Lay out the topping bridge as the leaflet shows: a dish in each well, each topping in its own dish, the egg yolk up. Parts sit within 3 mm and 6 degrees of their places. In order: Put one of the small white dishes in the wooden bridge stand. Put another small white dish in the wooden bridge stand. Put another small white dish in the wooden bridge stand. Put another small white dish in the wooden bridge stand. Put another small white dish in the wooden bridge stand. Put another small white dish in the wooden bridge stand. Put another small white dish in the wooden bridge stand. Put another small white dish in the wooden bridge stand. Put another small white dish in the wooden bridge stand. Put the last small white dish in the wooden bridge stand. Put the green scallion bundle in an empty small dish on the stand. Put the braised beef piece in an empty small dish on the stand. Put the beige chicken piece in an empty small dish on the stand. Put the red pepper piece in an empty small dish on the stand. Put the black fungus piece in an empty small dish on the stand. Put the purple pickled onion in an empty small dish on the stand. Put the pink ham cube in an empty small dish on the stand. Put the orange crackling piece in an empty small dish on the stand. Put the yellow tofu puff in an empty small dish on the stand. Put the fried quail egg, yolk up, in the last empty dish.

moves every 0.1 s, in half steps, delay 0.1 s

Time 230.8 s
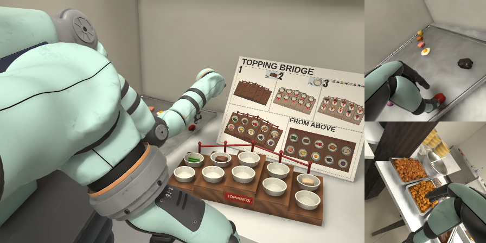C525 R505563304499600501598501480081t513490603i518589604m503589605e443515245 L511624524512598517584500445014t513479605i513442605m506463562e482595444

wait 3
L500496497
hold
hold
L498498501
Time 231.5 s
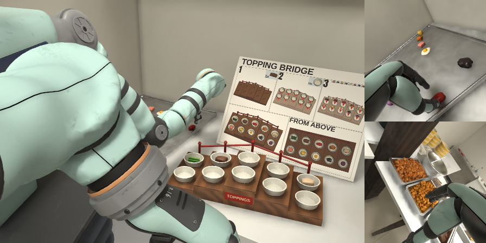C525 R505563304499600501598501480081t513490603i518589604m503589605e443515245 L512624523512598517584500445014t513479605i513442605m506463562e482595444

hold
L497500500
L496502501
L496506501
L496510501
L496510501
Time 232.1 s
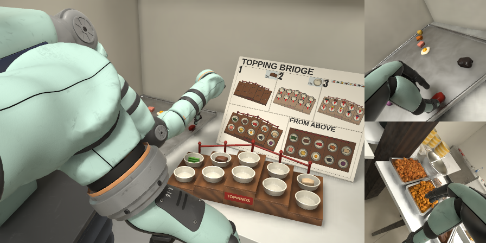C525 R505563304499600501598501480081t513490603i518589604m503589605e443515245 L511625524512598517584500445014t513479605i513442605m506463562e482596444

L496510501
L496510501
L496506501
L496502501
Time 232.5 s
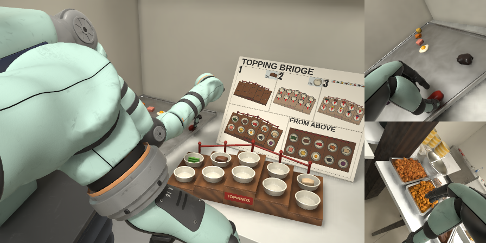C525 R505563304499600501598501480081t513490603i518589604m503589605e443515245 L511628524512598517584500445014t513479605i513442605m506463562e480596444

L496502501
L494502502
hold
L496500501
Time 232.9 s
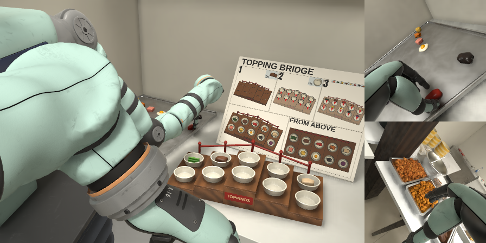C525 R505563304499600501598501480081t513490603i518589604m503589605e443515245 L510629524512598517584500445014t513479605i513442605m506463562e480597444

L497502500
hold
L498498501
hold
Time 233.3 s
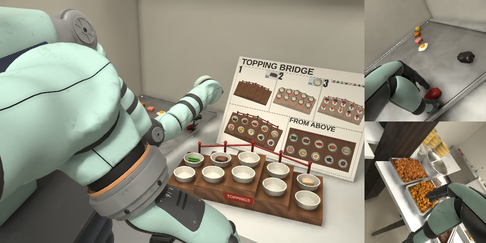C525 R505563304499600501598501480081t513490603i518589604m503589605e443515245 L510630524512598517584500445014t513479605i513442605m506463562e479597444

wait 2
Lt500494500i500504500
hold
Lt500494500i500505500
Lt500494500i501505500
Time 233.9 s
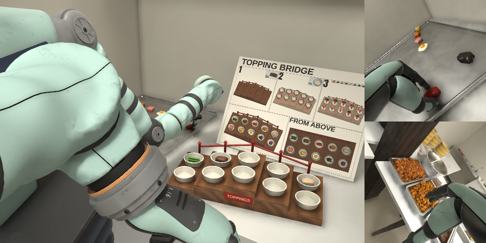C525 R505563304499600501598501480081t513490603i518589604m503589605e443515245 L510630525512598517584500445009t513476605i513445605m506463562e479597445

Lt500499500i500501500
Lt500497499i500502499m499500499
hold
Lt500495499i500505499m500500498
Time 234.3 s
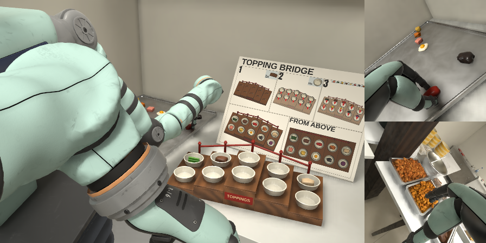C525 R505563304499600501598501480081t513490603i518589604m503589605e443515245 L510630525512598517584500445007t513474605i513446606m506463562e480597445

hold
hold
hold
L497494500
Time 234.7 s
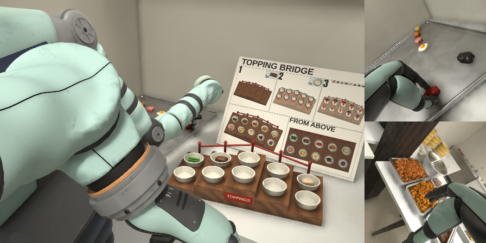C525 R505563304499600501598501480081t513490603i518589604m503589605e443515245 L510630525512598517584500445006t513473605i513447606m506463560e480597445

L497490500
L499484498
L499482498
L497486500
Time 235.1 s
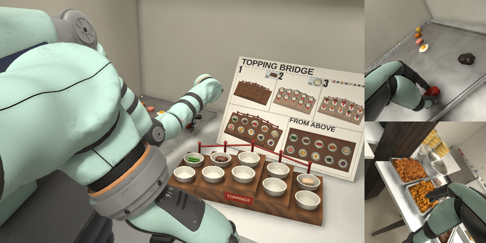C525 R505563304499600501598501480081t513490603i518589604m503589605e443515245 L510628524512598517584500445006t513473605i513447606m506463560e480596444

hold
hold
hold
L498492501
L498484501
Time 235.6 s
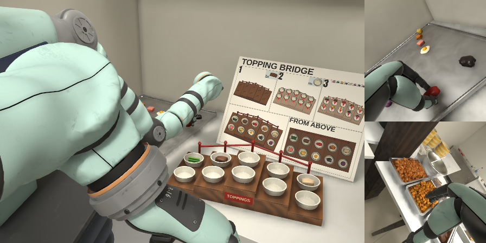C525 R505563304499600501598501480081t513490603i518589604m503589605e443515245 L510626524512598517584500445006t513473605i513447606m506463560e480596444

L497476500
L499470498
L500460497e510494502
L500452494500502500500
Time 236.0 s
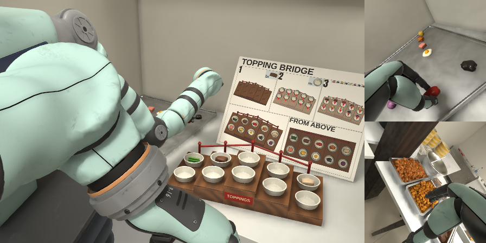C525 R505563304499600501598501480081t513490603i518589604m503589605e443515245 L510622524512598517584500445006t513473605i513447606m506463560e482595444

L507452484500508500500
L514452470500512500500
L519452455500518500500
L523454444500524500500
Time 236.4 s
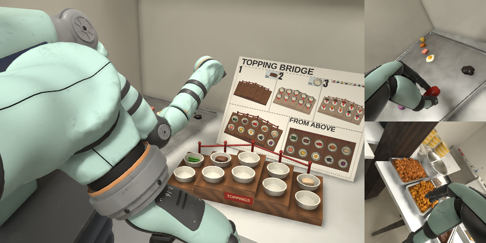C525 R505563304499600501598501480081t513490603i518589604m503589605e443515245 L512612521513598517580499440006t513473605i513447606m506463560e484594441

L528460437498528501500
L529466436498528501500
L528474437500528500500e490506464
L528480437500530500500
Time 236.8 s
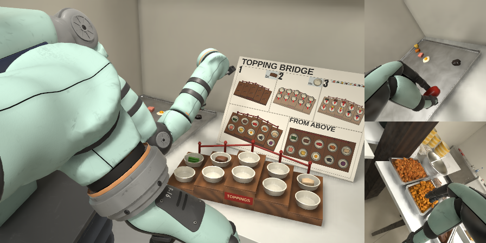C525 R505563304499600501598501480081t513490603i518589604m503589605e443515245 L518603507516598514567500425006t513473605i513447606m506463560e485595432

L528484437500530500500
L526488438498528501500
L526494441498528501500e479512484
L527498443499530498500e469518500
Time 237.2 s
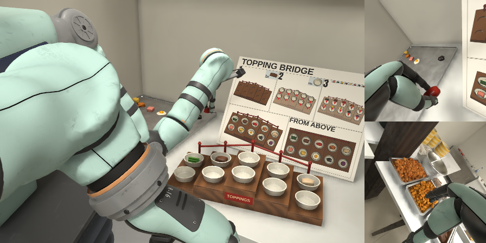C525 R505563304499600501598501480081t513490603i518589604m503589605e443515245 L525600492518598510548500412006t513473605i513447606m506463560e482596424

L526500444499530498500e471518503
L525498442499530498500e474514506
L525498442498530501500e478512511
L526498444498530501500
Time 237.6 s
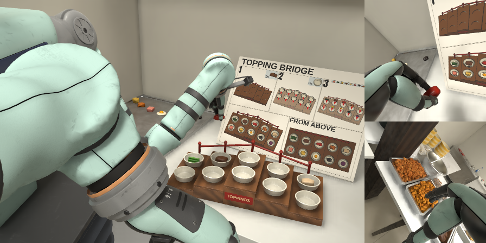C525 R505564304499600501598501480081t513490603i518589604m503589605e443515245 L531600479520598506526500404006t513473605i513447606m506463560e475600424

L526498444499530498500e487508506
L526498444499530498500
L526500444497530500500e493504501
L526500444497530500500
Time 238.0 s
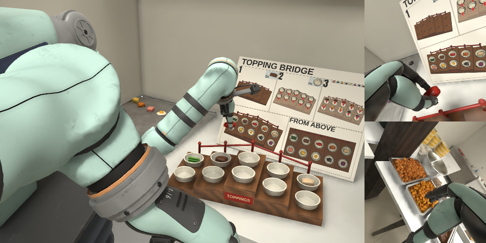C525 R505564304499600501598501480081t513490603i518589604m503589605e443515245 L537599466521598502503501400006t513473605i513447606m506463560e472602425

L526504441499530498500
L526508441499528498500
L524516445498526501500
L522526452498524501500e489506515
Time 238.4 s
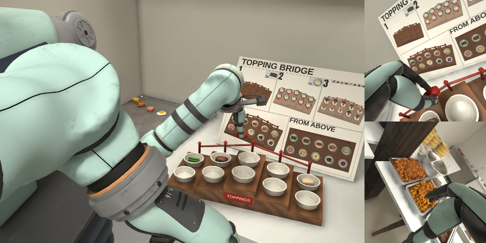C525 R505563304499600501598501480081t513490603i518589604m503589605e443515245 L544601452521598496481500402006t513473605i513447606m506463560e470602424

L514530473499516498500
L503528495
L498520504
L495514504
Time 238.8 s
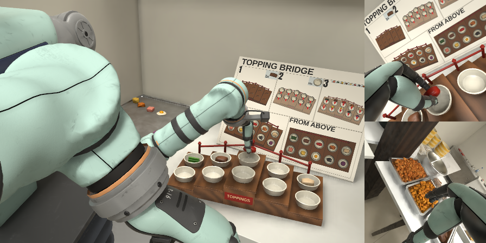C525 R505564304499600501598501480081t513490603i518589604m503589605e443515245 L547607445520598494469500405006t513473605i513447606m506463560e467604427

hold
L498500501
hold
hold
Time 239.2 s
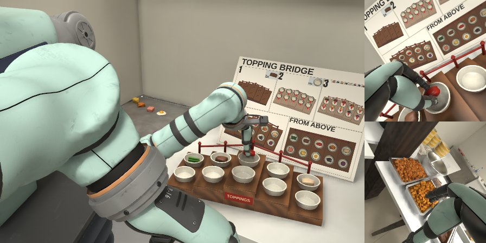C525 R505564304499600501598501480081t513490603i518589604m503589605e443515245 L547610445520598494469500405006t513473605i513447606m506463560e466604428

hold
hold
hold
L498498504
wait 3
L498504501500504500500
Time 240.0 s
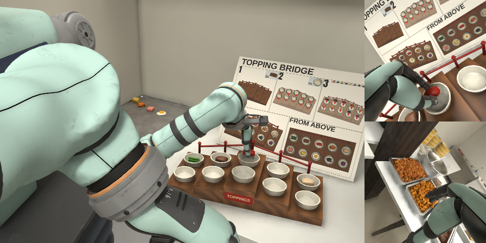C525 R505563304499600501598501480081t513490603i518589604m503589605e443515245 L547610446520598493469500405006t513473605i513447606m506463560e466604428

L500510500500508500500e492504525
L500514500500508500500
L498514501500508500500e490502532
L497510503
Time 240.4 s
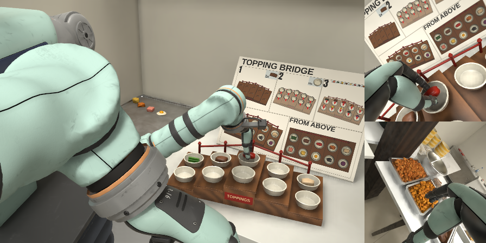C525 R505563304499600501598501480081t513490603i518589604m503589605e443515245 L547612445519598493465500406006t513473605i513447606m506463560e465605431

L500506503e497500521
L498504501
Le500500516
L498498501
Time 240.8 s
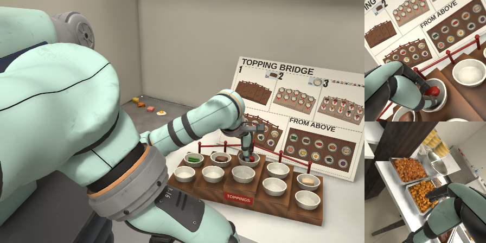C525 R505563304499600501598501480081t513490603i518589604m503589605e443515245 L547614446519598493463500407006t513473605i513447606m506463560e463605436

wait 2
Lt500496499i500503499m500500499
Lt500499500i500501500
Lt500501500i500499500m500500501
Lt500502500i500499500m500500501
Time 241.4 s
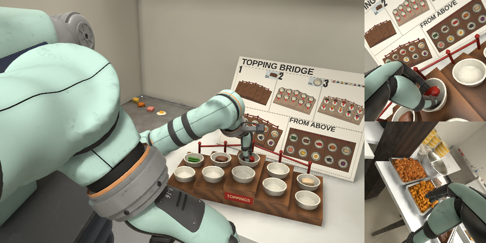C525 R505563304499600501598501480081t513490603i518589604m503589605e443515245 L547614446519598493463500407007t513474605i513446606m506463559e464605438

Lt500502500i500498500
Lt500503500i500497500
Lt500504500
Lt500502500i500499500m500500501
